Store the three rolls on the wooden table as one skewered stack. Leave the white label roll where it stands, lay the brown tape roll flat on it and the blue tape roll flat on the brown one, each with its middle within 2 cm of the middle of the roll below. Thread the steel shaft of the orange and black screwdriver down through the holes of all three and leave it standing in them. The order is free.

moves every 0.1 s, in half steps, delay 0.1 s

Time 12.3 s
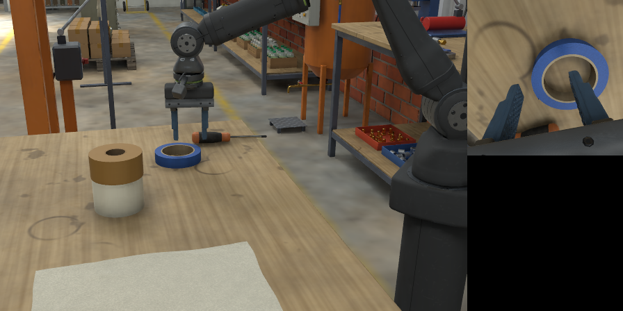C521 R475618568499600502400500492056

R513524525498504499500
hold
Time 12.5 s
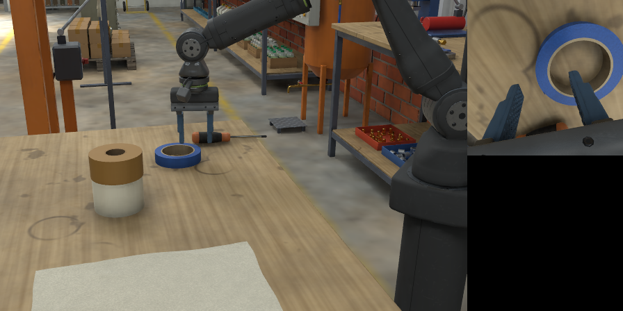C521 R477622572500600500400500495056

hold
hold
hold
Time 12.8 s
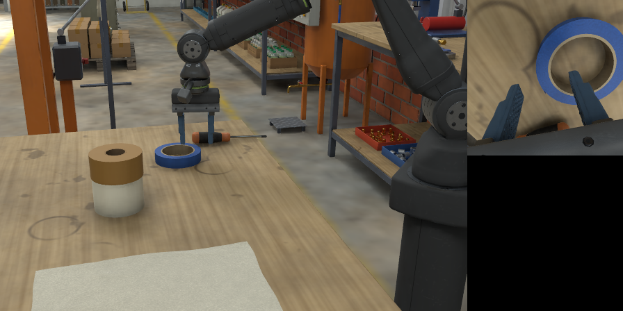C521 R477622572500600500400500495056

hold
R500524500
R500548500500500500473
